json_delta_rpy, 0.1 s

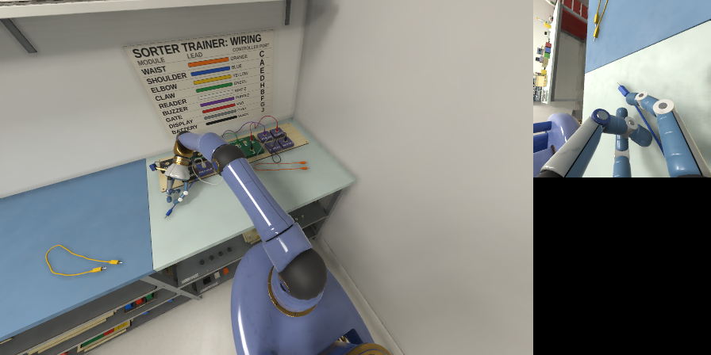R 529 293 42, -58 54 -61, 45 -42 -79, 23, tips 0 28 102, 13 7 147, -13 7 146. Base. Camera 9 117 654, 57 -28 -77, -44 -90 0

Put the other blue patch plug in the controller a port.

{"arm": {"position": {"x": -6.4, "y": 7.2, "z": -6.1}}}
